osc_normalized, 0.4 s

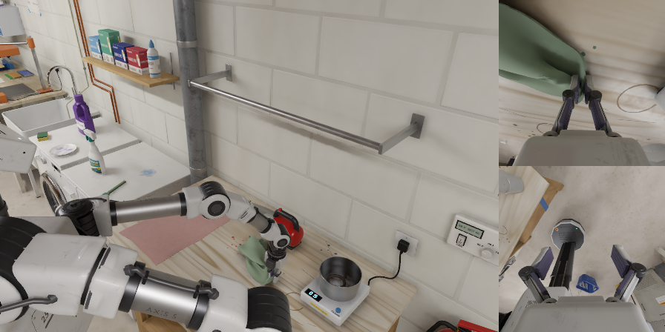R 563 -248 482, 0 0 -100, 0 -100 0, 96. L 631 469 18, -6 5 -100, 82 -57 -8, 8. Camera 551 -549 1100, -1 87 -50, 100 0 -1

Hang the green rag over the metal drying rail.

[0.000, 0.000, 0.000, 0.000, 0.000, 0.000, -1.00, -0.013, 0.009, 0.126, -0.012, -0.006, 0.000, 0.84]
